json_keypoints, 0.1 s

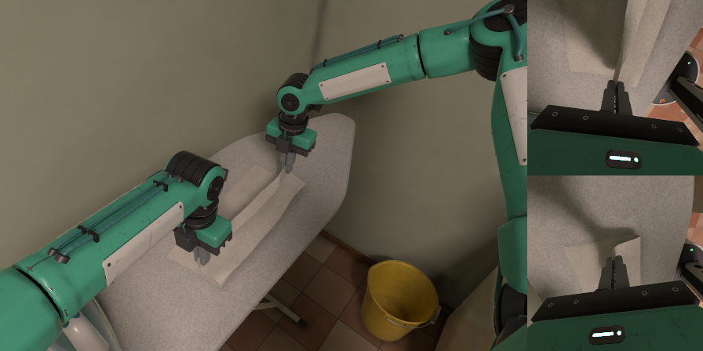R 580 -500 945, -1 0 -100, -99 -13 1, 3. L 550 -176 946, -1 0 -100, -99 -13 1, 3. Camera 249 67 1524, 42 -60 -69, -78 -62 6
{"right": {"points": [580.6, -500.3, 1065.0, 590.9, -498.9, 944.9, 568.2, -501.9, 945.1]}, "left": {"points": [550.3, -176.8, 1065.8, 538.2, -177.7, 945.9, 561.1, -174.7, 945.8]}}

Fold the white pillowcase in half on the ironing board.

{"right": {"points": [593.7, -498.5, 1053.0, 605.9, -497.0, 933.0, 581.0, -500.3, 933.0]}, "left": {"points": [563.3, -174.5, 1053.7, 550.7, -175.9, 933.7, 575.9, -172.5, 933.7]}}
